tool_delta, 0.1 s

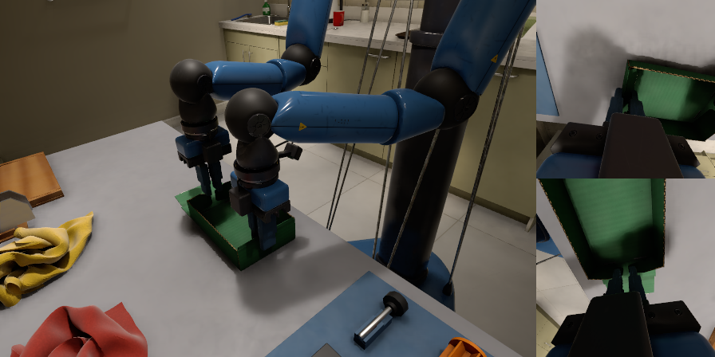R -144 378 581, 0 100 0, -80 0 -60, 15. L -33 390 427, 0 100 0, -61 0 80, 14. Base. Camera 1229, -3 53 85, 100 6 0

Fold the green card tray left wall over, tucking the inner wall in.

R500500501500500500501 L500501500500500500493
